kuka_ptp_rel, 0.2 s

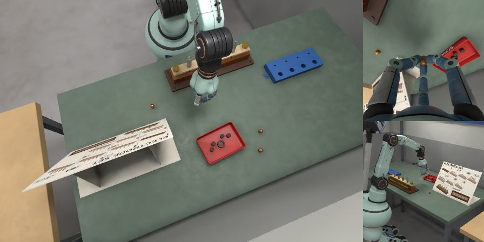R joints -6 3 103 -9 55 -14, 447 19 132, 14 -9 -99, 91 42 9, 10, tips 0 -13 146, 12 7 146, -11 6 146. Torso joints 166. Base. Camera 716 -91 760, -30 4 -95, 19 98 -2

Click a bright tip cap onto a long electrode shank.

PTP_REL {A1 -0.97, A2 -8.43, A3 7.51, A4 1.29, A5 -0.16, A6 -11.37}
GRIP(0.0)
